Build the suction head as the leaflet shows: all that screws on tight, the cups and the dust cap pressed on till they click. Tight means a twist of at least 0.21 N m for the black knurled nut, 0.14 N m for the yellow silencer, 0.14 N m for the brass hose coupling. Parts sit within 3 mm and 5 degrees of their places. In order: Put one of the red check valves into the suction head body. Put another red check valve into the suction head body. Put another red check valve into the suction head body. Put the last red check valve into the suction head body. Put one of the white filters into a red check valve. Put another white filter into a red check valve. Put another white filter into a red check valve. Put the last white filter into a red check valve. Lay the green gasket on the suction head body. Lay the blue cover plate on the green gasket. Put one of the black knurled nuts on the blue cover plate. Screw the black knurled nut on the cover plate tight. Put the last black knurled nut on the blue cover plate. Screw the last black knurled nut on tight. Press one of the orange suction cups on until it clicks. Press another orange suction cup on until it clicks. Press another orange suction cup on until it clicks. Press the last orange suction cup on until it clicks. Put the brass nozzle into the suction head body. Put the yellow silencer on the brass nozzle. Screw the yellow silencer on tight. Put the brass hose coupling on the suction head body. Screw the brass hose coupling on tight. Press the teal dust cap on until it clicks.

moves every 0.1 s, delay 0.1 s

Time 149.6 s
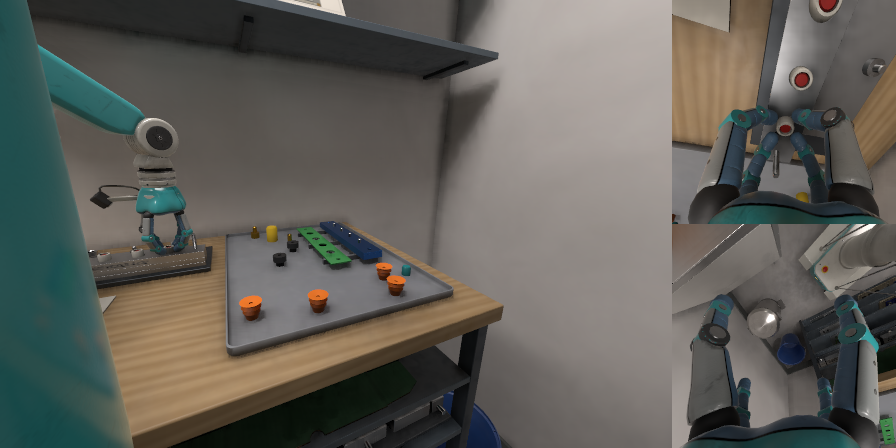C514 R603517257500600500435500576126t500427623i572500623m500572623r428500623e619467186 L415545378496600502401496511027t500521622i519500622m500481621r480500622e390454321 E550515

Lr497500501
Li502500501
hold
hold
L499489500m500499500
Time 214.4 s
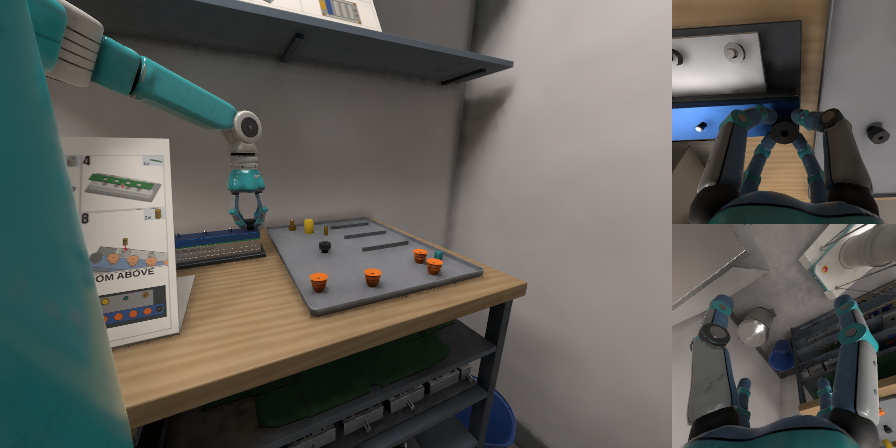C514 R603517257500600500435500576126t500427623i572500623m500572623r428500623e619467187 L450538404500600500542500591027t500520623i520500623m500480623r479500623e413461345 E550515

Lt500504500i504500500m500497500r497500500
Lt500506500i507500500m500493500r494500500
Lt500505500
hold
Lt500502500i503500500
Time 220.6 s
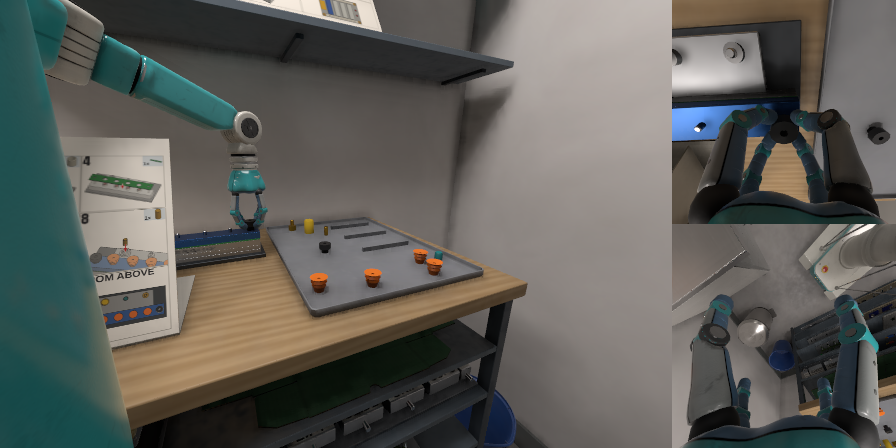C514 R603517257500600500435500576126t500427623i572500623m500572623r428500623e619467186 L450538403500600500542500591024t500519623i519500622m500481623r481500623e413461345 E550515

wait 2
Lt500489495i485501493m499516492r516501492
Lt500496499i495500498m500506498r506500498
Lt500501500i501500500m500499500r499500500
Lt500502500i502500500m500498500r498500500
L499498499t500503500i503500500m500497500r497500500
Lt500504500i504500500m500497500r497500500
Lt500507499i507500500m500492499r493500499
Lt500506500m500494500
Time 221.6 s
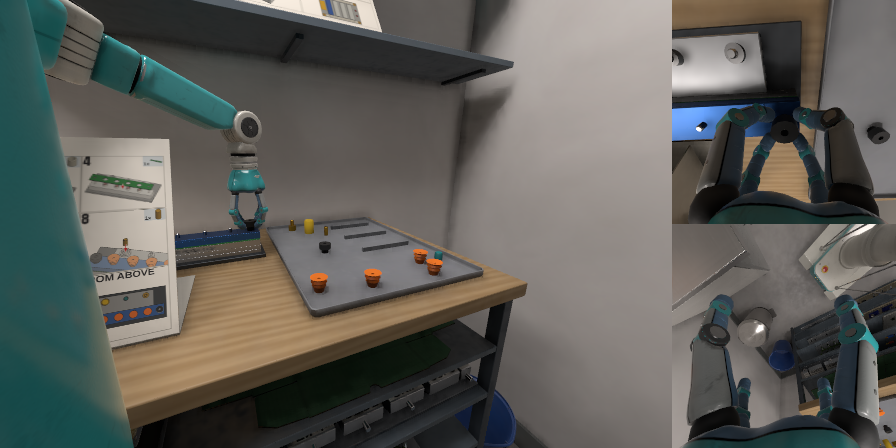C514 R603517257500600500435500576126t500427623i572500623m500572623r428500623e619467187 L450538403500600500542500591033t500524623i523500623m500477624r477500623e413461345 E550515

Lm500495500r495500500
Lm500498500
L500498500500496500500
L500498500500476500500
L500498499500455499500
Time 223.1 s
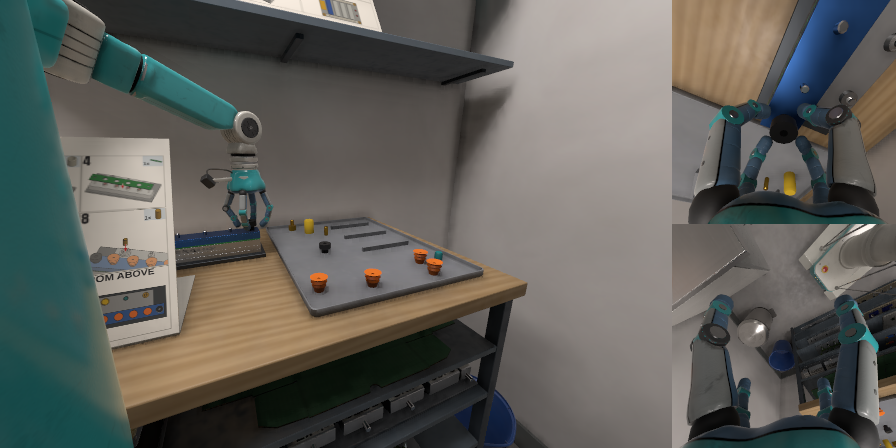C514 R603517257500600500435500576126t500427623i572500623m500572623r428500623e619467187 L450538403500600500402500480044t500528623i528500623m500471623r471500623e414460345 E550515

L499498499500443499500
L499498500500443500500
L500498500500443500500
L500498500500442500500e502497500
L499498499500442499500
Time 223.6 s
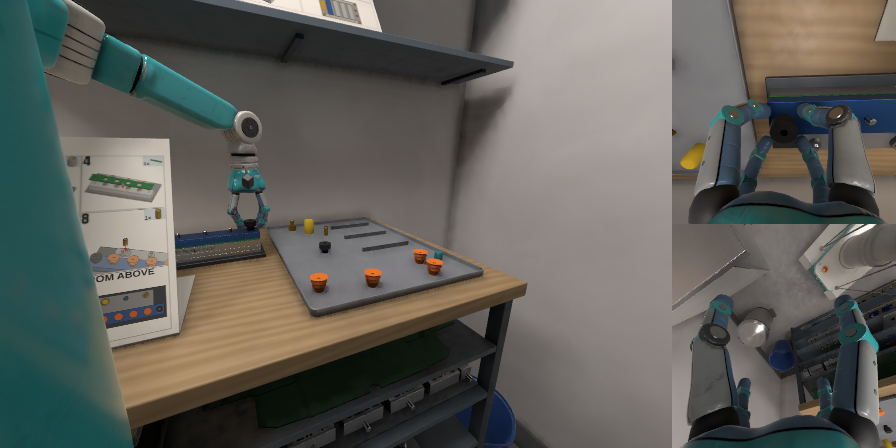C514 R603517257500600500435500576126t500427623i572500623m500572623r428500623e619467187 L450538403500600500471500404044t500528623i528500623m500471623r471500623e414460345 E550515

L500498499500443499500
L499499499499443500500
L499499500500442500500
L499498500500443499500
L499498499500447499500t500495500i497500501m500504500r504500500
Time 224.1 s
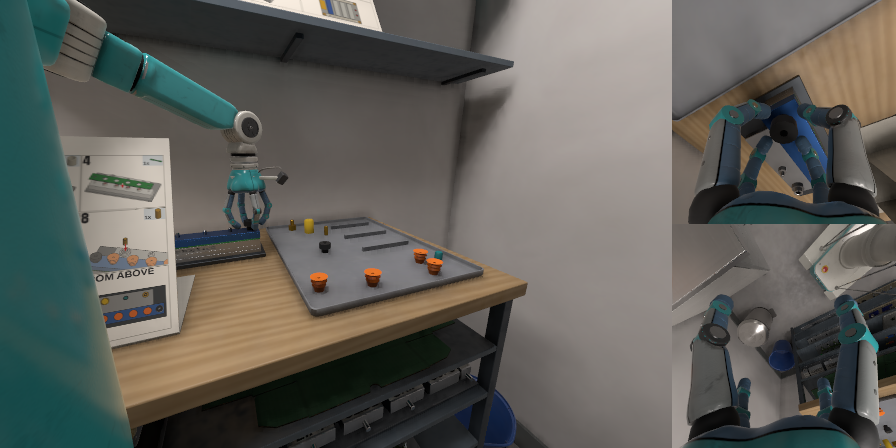C514 R603517257500600500435500576126t500427623i572500623m500572623r428500623e619467187 L450538403500600500572500430044t500528623i528500623m500471623r471500623e414460345 E550515

L500498499500467500500t500488500i489500501m500512500r512500500
L500498500500488500500i489500500r512500500
Lt500496498i493500498m500507498r507500498
Lt500491495i488500494m500512494r512500494
Lt500486492i481500489m500519489r519500489
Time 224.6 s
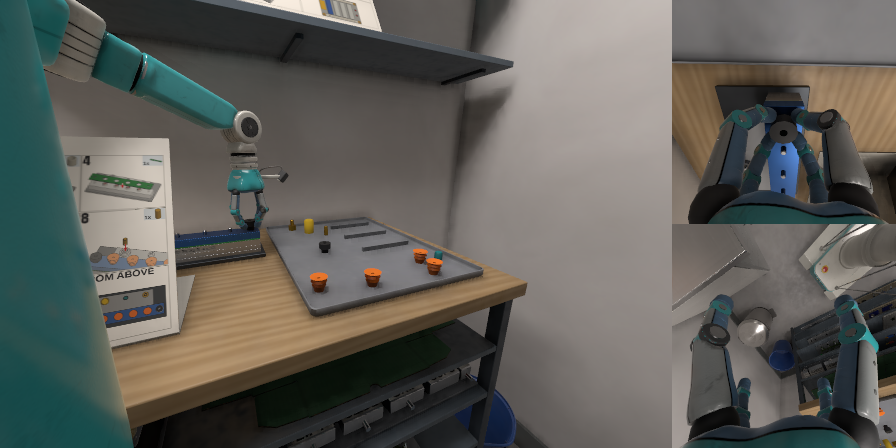C514 R603517257500600500435500576126t500427623i572500623m500572623r428500623e619467187 L450538403500600500593500464027t500520623i520500623m500480623r480500623e414460345 E550515

L499497499500504500500t500485493i480500490m500520490r519500490
L499497499501524500500i481500490m500519490
L499497499501546500500
L499497499500556500500
L499497500500557501500e502499501
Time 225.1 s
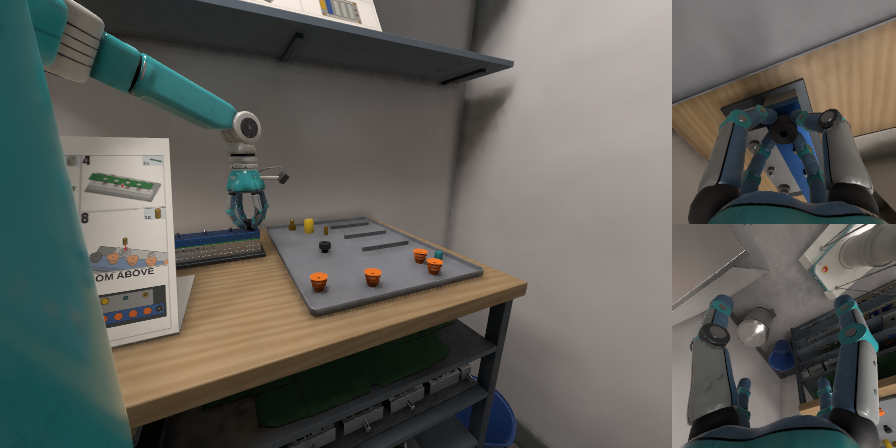C514 R603517257500600500435500576126t500427623i572500623m500572623r428500623e619467187 L450538403500600500567500426024t500519622i519500622m500481622r481500622e414460345 E550515

L500497500501557501500
L500497499501557500500
L499497499500558500500
L499497499500558500500
L500497499500557500500
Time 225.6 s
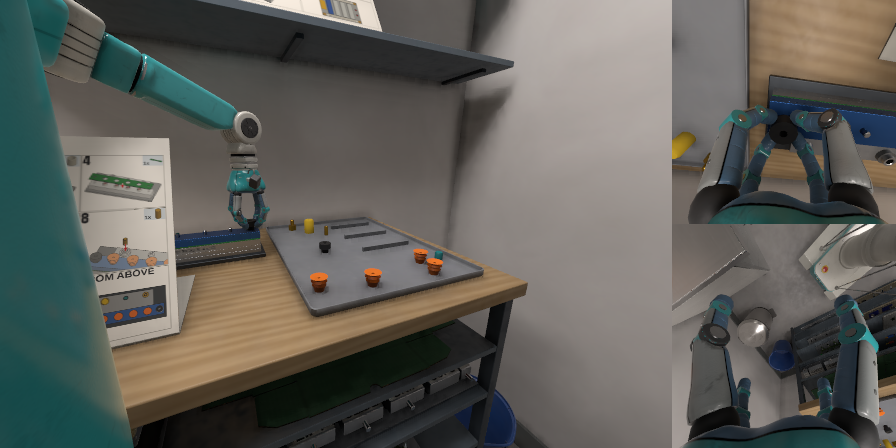C514 R603517257500600500435500576126t500427623i572500623m500572623r428500623e619467186 L450538403500600500466500406024t500519622i519500622m500481622r481500622e414460345 E550515

L500497499500557500500
L500497499501558501500
L500497499501558501500e501498500
L499497499500558500500
L499497499500558500500
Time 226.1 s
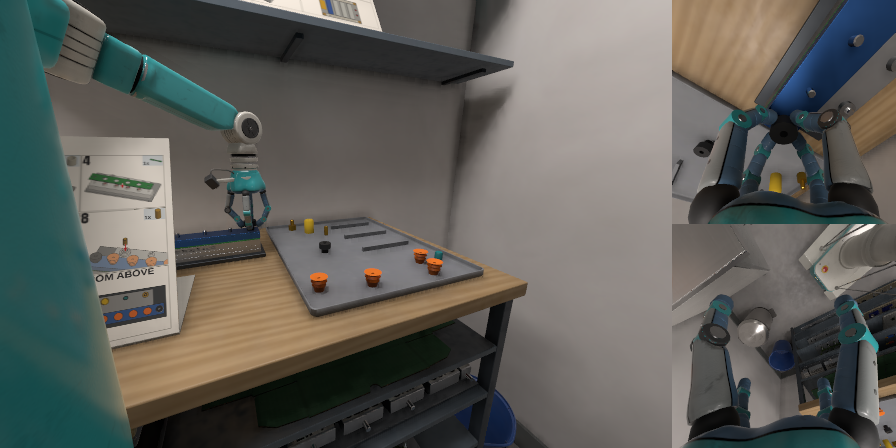C514 R603517257500600500435500576126t500427623i572500623m500572623r428500623e619467186 L450539403500600500401499486024t500518622i519500622m500481622r481500622e414460345 E550515

L499497499501557500500
L500497499501558500500
L500497499500559500500
L500497499500559501500
L500497499501559500500
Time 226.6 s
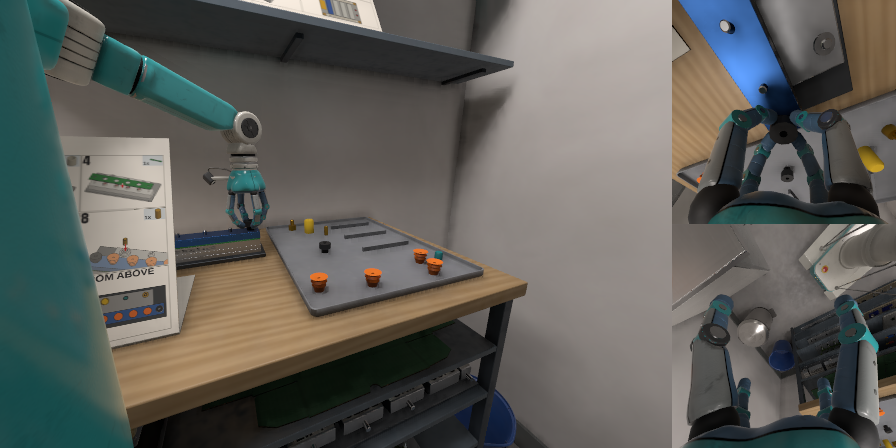C514 R603517257500600500435500576126t500427623i572500623m500572623r428500623e619467186 L450538403500600500440500580024t500518622i519500622m500481622r481500622e413461345 E550515

L499497499501559500500e500498500
L499498499500559500500
L499498499500555501500i482501491r518501490
L499498498500535500500
L499498498500514500500
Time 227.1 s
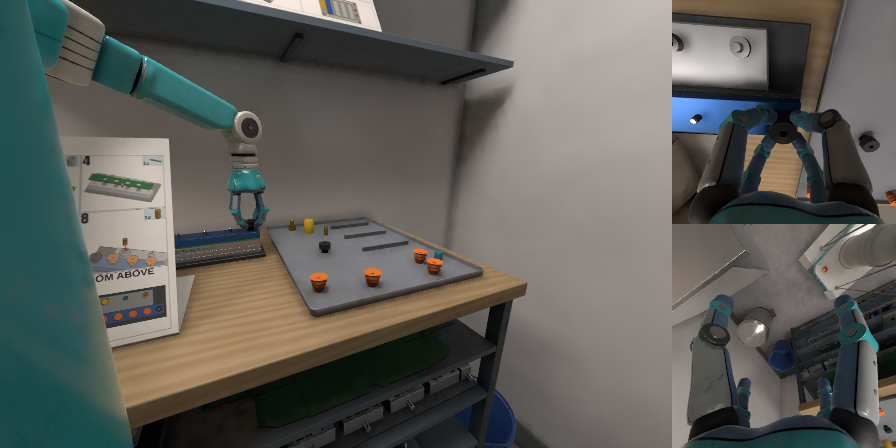C514 R603517257500600500435500576126t500427623i572500623m500572623r428500623e619467186 L450538404500600500536500593024t500518622i519500622m500480622r481500622e413461345 E550515

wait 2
Lt500490496i487500494m500515493r514500494
Lt500497498i495500498m500505498r505500498
Lt500501500i501500500m500499500r499500500
L499499499t500502500i502500500m500498500r498500500
Lt500502500i503500500m500496500r497500500
Lt500503500i504500500m500496500r496500500
Lt500507500i507500500m500494500r493500500
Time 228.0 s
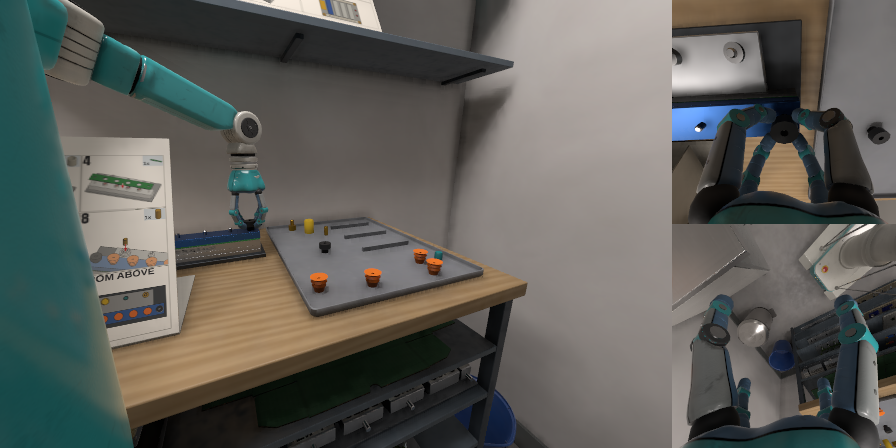C514 R603517257500600500435500576126t500427623i572500623m500572623r428500623e619467187 L450538403500600500542500591029t500521623i521500622m500479622r479500623e413461345 E550515

Lm500495500
hold
Li502500501m500498501
hold
L500497500m500499500
hold
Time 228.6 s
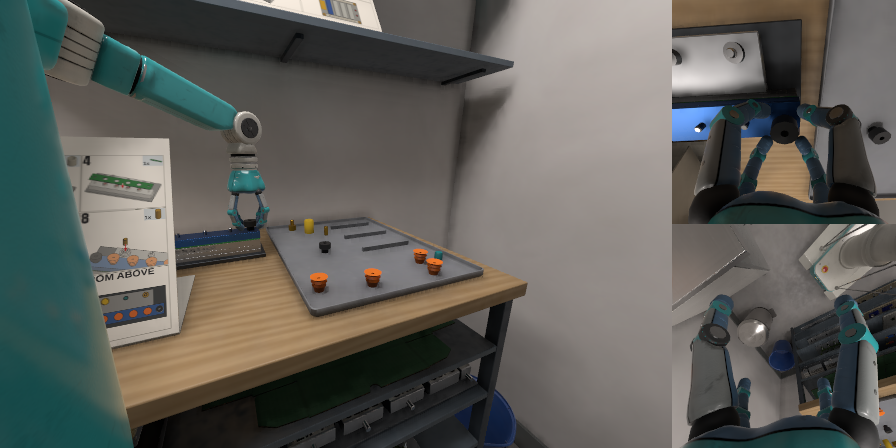C514 R603517257500600500435500576126t500427623i572500623m500572623r428500623e619467187 L450538403500600500542500591043t500528623i528500623m500472623r472500623e413461345 E550515

hold
L499498499
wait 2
L499499500500480500500t500505500i505500499m500495500r495500500
L499499500500461500500i505500499
L499499500500455500500i505500500
L499498499500458500500t500495500i496500500m500504500r504500500
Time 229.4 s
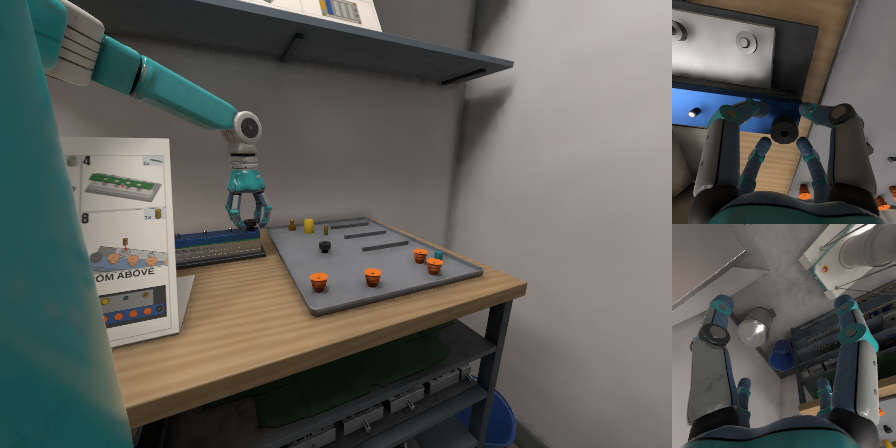C514 R603517257500600500435500576126t500427623i572500623m500572623r428500623e619467187 L450538404500600500514500599050t500532623i531500623m500468623r469500623e413461345 E550515

L500498499500473500500t500488500i489500500m500511500r511500500
Lt500488500i488500500m500511500
Lt500489500i489500500m500512500r511500500
Lt500495500i495500500m500505500r504500500
Lt500500499i495500500m500505500r504500500
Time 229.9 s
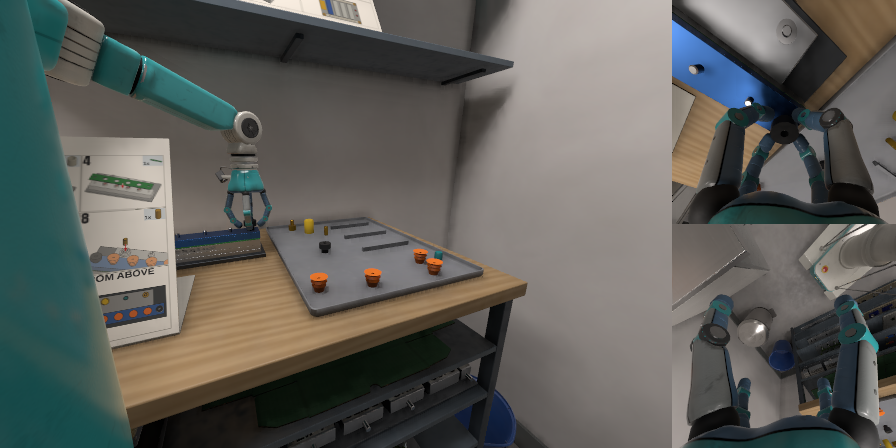C514 R603517257500600500435500576126t500427623i572500623m500572623r428500623e619467187 L450538403499600500473500596029t500520623i522500623m500478623r478500623e413461345 E550515

Lt500496498i496500498m500505498r504500498
Lt500490496i488500495m500513494r512500495
Lt500484493i482500490m500519490r519500490
Lt500486494i483500492m500518491r517500492
L499498499500503499500t500489495i487500494m500514493r514500494
L499498499500519500500
L499498499500537500500i486500493m500515492r515500493
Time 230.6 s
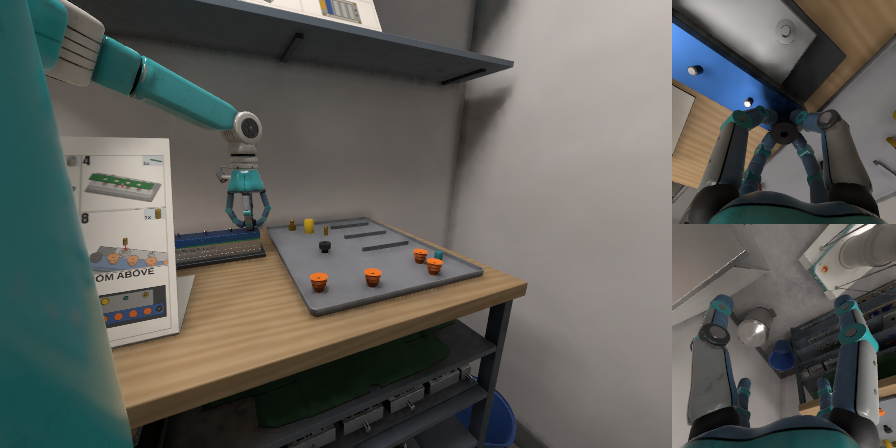C514 R603517257500600500435500576126t500427623i572500623m500572623r428500623e619467187 L450538403500600500475500597024t500518623i518500622m500481623r480500622e413461345 E550515

L500498499500545500500t500487494i484500492m500518491r517500492e501498500
L500498499500543500500t500486493i483500491m500521489r520500490
L500498499501528500500i482500490r520500489
Li482500491r521500489
L499498498500503500500
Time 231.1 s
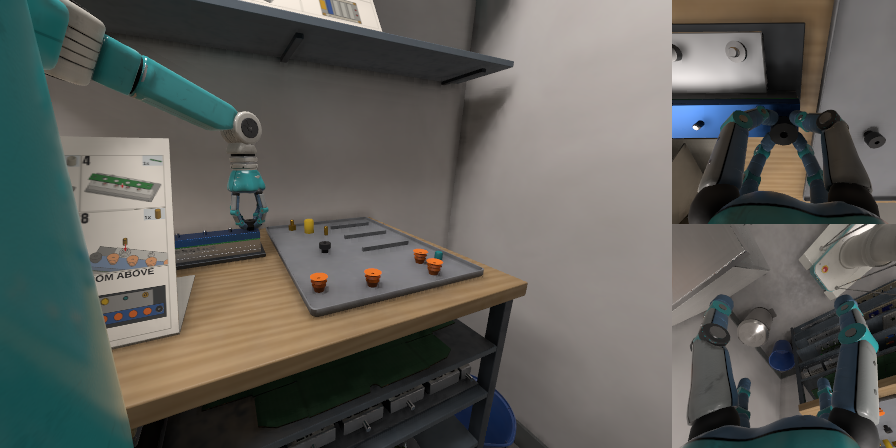C514 R603517257500600500435500576126t500427623i572500623m500572623r428500623e619467186 L450538404500600500539500592024t500518623i518500622m500480623r480500623e413461345 E550515

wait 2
Lt500489495i486500494m500516493r516500493
Lt500496498i495500498m500506498r506500498
Lt500501500i501500500m500499500r499500500
Lt500502500i502500500m500498500r498500500
Lt500502500i503500500m500497500r497500500
Lt500503500i504500500m500496500r496500500
Lt500508499i508500500m500493500r493500500
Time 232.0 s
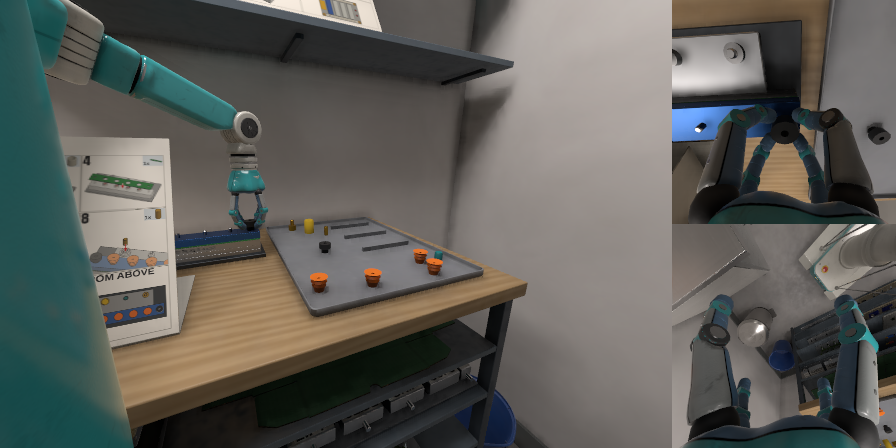C514 R603517257500600500435500576126t500427623i572500623m500572623r428500623e619467187 L450538403500600500542500591030t500522623i521500623m500478623r477500623e413461345 E550515

Lr495500500
Lt500504500
hold
Lr499500500
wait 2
L500497500
hold
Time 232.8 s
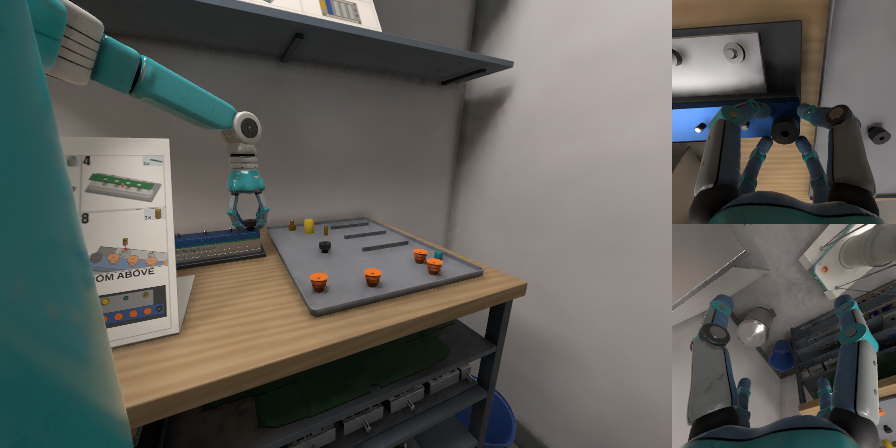C514 R603517257500600500435500576126t500427623i572500623m500572623r428500623e619467187 L450538403500600500542500591043t500528623i528500623m500472623r471500623e413461345 E550515

hold
hold
L499499499500480500500t500505500i505500500m500495500r495500500
L499500499500461500500
L499499499500455500500
L500498500500458499500t500495500i496500500m500505500r505500500
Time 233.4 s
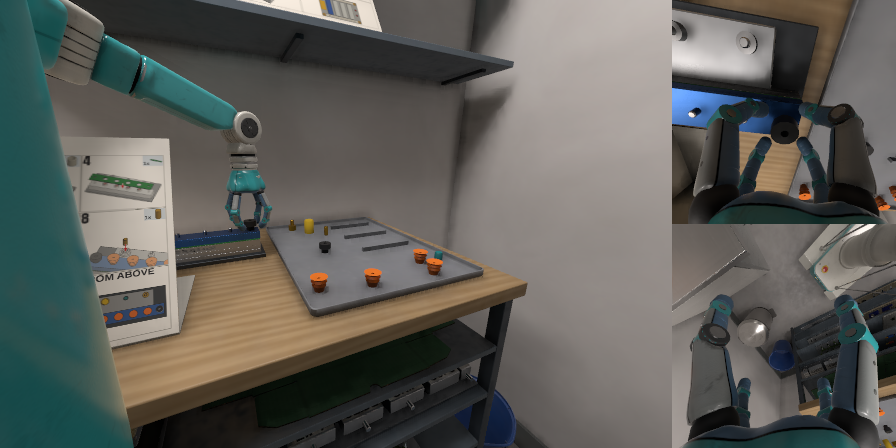C514 R603517257500600500435500576126t500427623i572500623m500572623r428500623e619467187 L450538403500600500514500599050t500532623i532500623m500469623r468500623e413461345 E550515

L500498500500473499500t500488500i489500500m500512500r512500500
Lt500488500i489500500r512500500
Lt500489500i489500500m500512500r512500500
Lt500495500i495500500m500505500r506500500
Lt500499500i495500500r505500500
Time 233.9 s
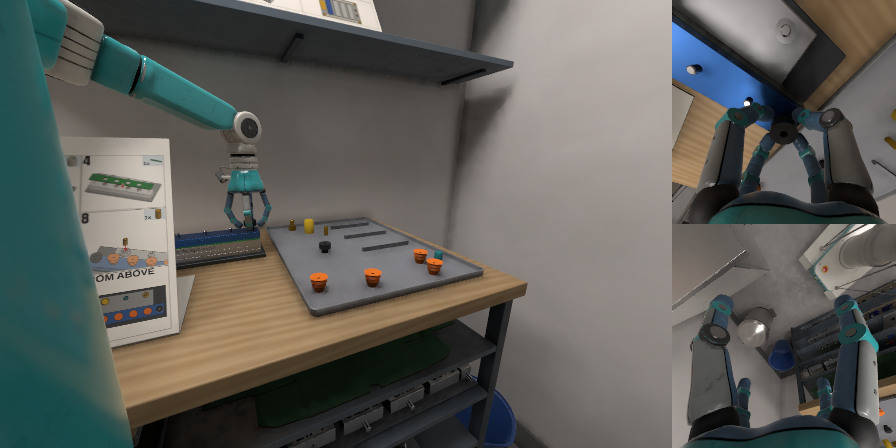C514 R603517257500600500435500576126t500427623i572500623m500572623r428500623e619467187 L450538404500600500473500596028t500520623i522500623m500479623r479500623e413461345 E550515

L499499499500503500500t500495498i495500498m500507497r507500497
L499499499500519501500t500486493i483500491m500519490r519500490
L499499499500537501500t500479488i474500484m500528483r528500482
L499498499500545500500t500479487i473500483m500529482r529500481
L499498499500543500500t500479487i472500482m500531480r530500480
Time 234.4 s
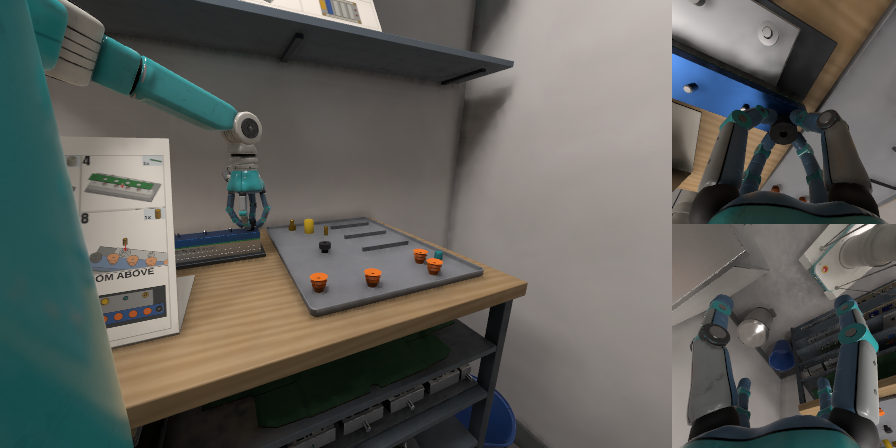C514 R603517257500600500435500576126t500427623i572500623m500572623r428500623e619467186 L450539404500600500501500600024t500518623i519500622m500480623r481500623e413461345 E550515

L499497499500528500500t500478487i472500482
Lr530500480
hold
hold
L499498499t500489495i485500493m500517492r517500492
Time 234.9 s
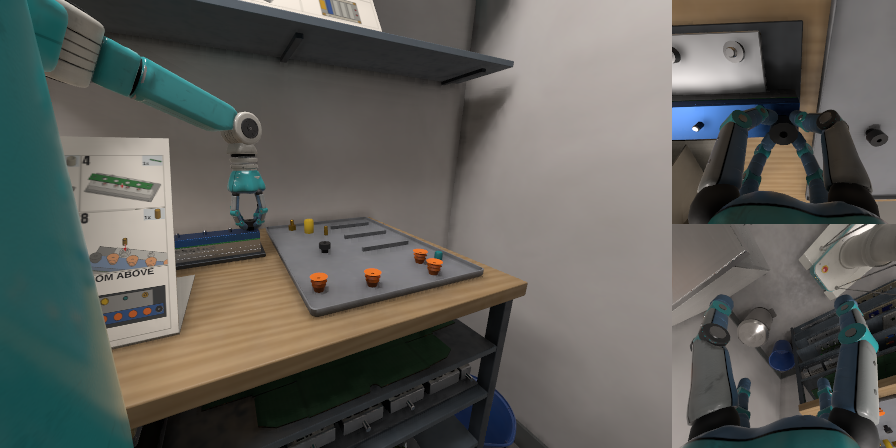C514 R603517257500600500435500576126t500427623i572500623m500572623r428500623e619467186 L450539404500600500539500592023t500518623i518500622m500481623r482500623e413461345 E550515

Lt500499500i499500500m500501500r501500500
Lt500501500i501500500m500499500r499500500
L499498499t500502500i502500500m500498500r498500500
Lt500503499i503500499m500497499r497500499
Lt500508499i508500500m500492499r492500499
Lt500508500m500493500
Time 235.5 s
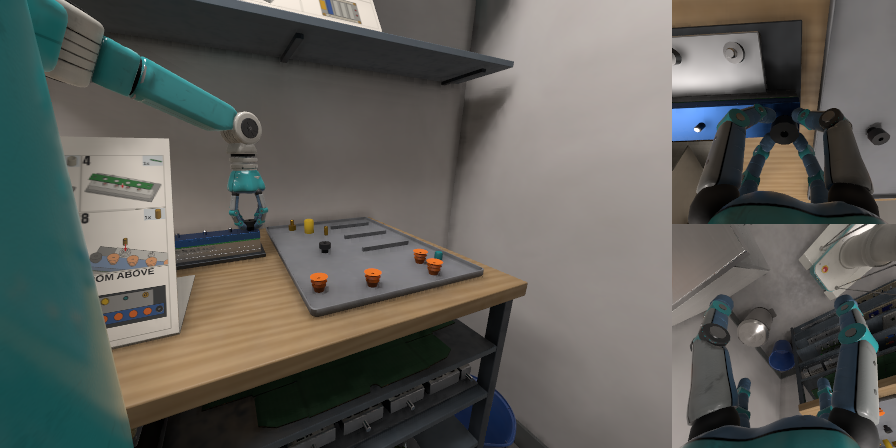C514 R603517257500600500435500576126t500427623i572500623m500572623r428500623e619467187 L450539403500600500541500591031t500522623i522500622m500478623r478500623e413461345 E550515

hold
Lt500504500i505500500m500496500r496500500
Lt500504500i505500500m500495500r495500500
L499497500
Lt500502500
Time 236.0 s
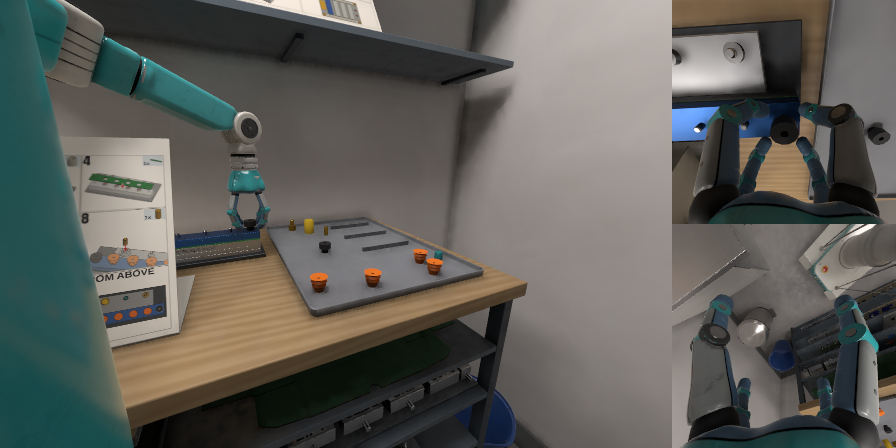C514 R603517257500600500435500576126t500427623i572500623m500572623r428500623e619467187 L450539403500600500541500591048t500531623i531500623m500469623r469500623e413461345 E550515

Lt500501500
L500498499
hold
L500497499
L499490500
L500481501500499500500
L504473504500494500500e503493500
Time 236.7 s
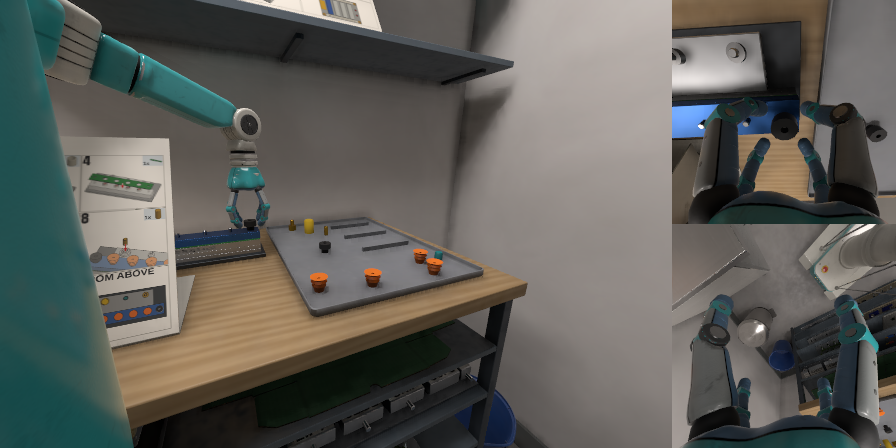C514 R603517257500600500435500576126t500427623i572500623m500572623r428500623e619467187 L450536404500600500541500591052t500532623i532500623m500467623r467500623e413461345 E550515

L509470509500489500500t500498500i498500500m500502500r502500500e509495504
L520477515500486500500t500495499i493500499m500507499r507500499
L530489517500484500500t500499500i499500500m500502500r502500500
L539496511500483500500t500494498i492500498m500508498r508500498
L545497503500482500500t500501501i502500501m500498501r498500501
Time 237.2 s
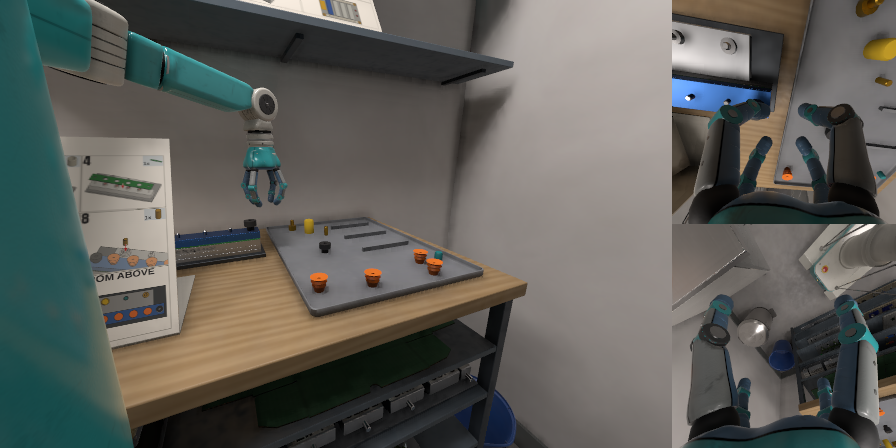C514 R603517257500600500435500576126t500427623i572500623m500572623r428500623e619467186 L461526410500600500518500598045t500529623i529500622m500471622r471500622e420461349 E550515

L546498494500482500500t500502501
L545499488500482500500m500496501
L543506485500481500500e522501506
L540514486500481500500
L533524490500482500500
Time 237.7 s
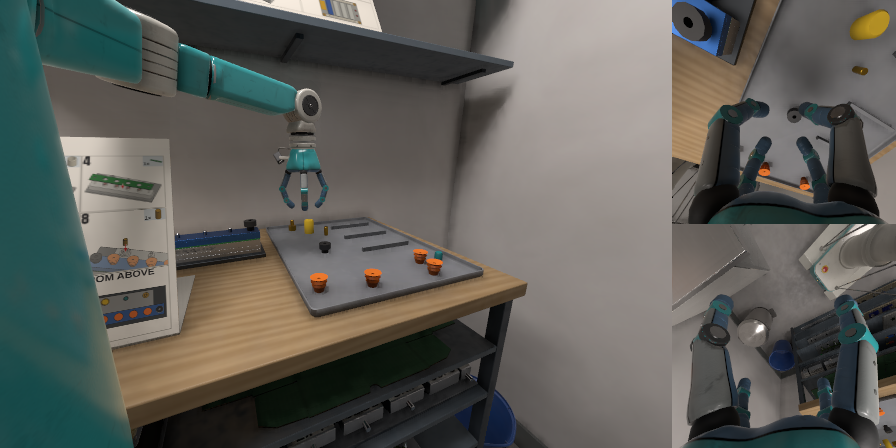C514 R603517257500600500435500576126t500427623i572500623m500572623r428500623e619467187 L485528406499600500484500599048t500531623i530500623m500470623r469500623e434464354 E550515

L525531494500483500500
L514527497500487499500
L505518499500492499500
L500508500
L500501499501499500500
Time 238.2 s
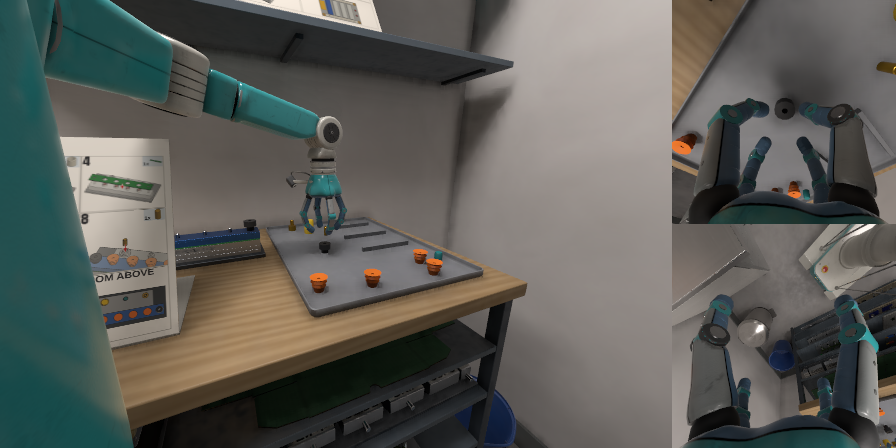C514 R603517257500600500435500576126t500427623i572500623m500572623r428500623e619467187 L495542404500600500461500592048t500531623i530500623m500469623r469500623e443471356 E550515

hold
L499497500500500500500
hold
hold
L500505499t500496500i496500500m500504500r504500500
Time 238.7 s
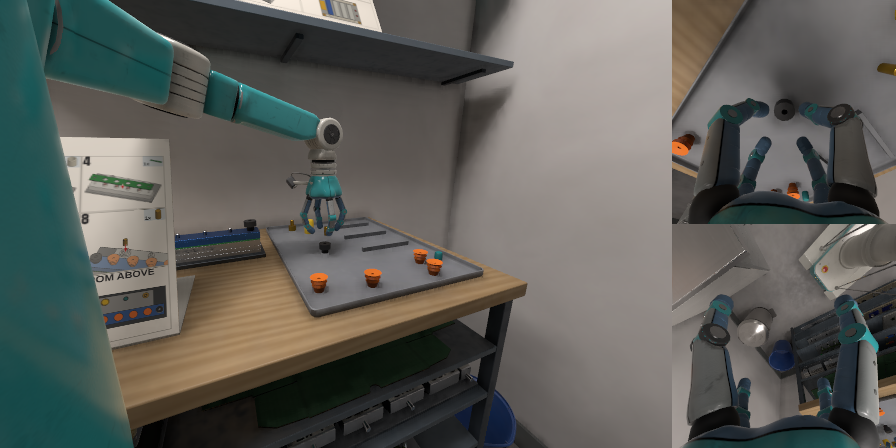C514 R603517257500600500435500576126t500427623i572500623m500572623r428500623e619467187 L495542404500600500460500592048t500531623i530500623m500469623r469500623e443471356 E550515

L500513499t500495498i493500498m500506498r507500498
L500517500t500497500i497500500m500503500r503500500
L500517500t500495499i493500498m500507498r507500498
L500513499t500490497i486500495m500514495r514500495
L499509499t500498500i497500500m500502500r503500500
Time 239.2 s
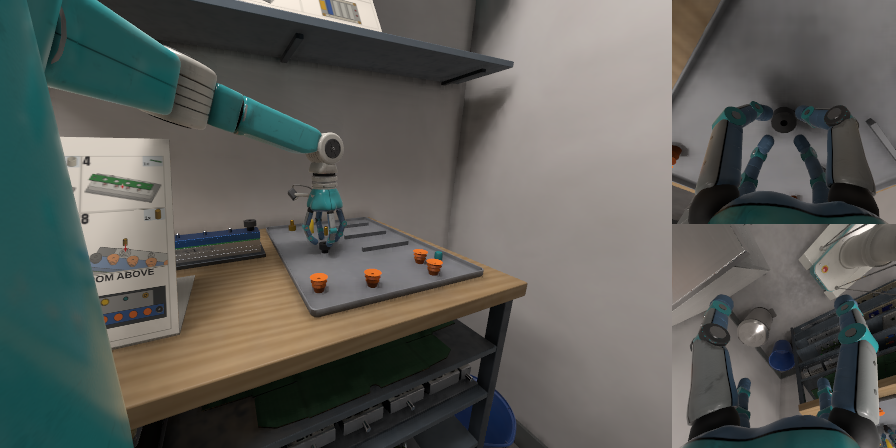C514 R603517257500600500435500576126t500427623i572500623m500572623r428500623e619467187 L495550404499600500461500592035t500524622i523500622m500476622r476500622e444475357 E550515

L499504500t500495498i492500498m500507498r508500498
L499503500t500499500i497500500m500501501r502500500
Lt500496499i494500498m500505499r506500498
L499501499i493500497m500506498r507500498
Lt500495498i491500496m500507497r508500497
L499500499i490500496m500508497r509500497
